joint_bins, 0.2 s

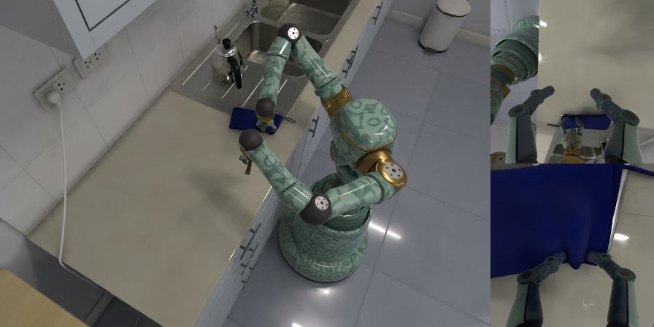R joints -23 134 26 132 -69 71 91, 298 -222 864, -14 -22 -97, -84 55 -1, 20, tips 0 -12 96, 0 19 94. L joints 112 17 -82 85 -69 95 38, 411 -26 958, -11 -17 -98, 84 -55 0, 38, tips 0 25 96, 0 -24 97. Torso joints 243. Camera 602 537 1869, -15 -53 -84, -96 28 0

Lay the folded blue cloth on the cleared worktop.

128 128 128 128 128 128 128 0 128 143 110 128 110 102 128 128 128 128 128 128 128 116 128 128 128 128 128 128 128
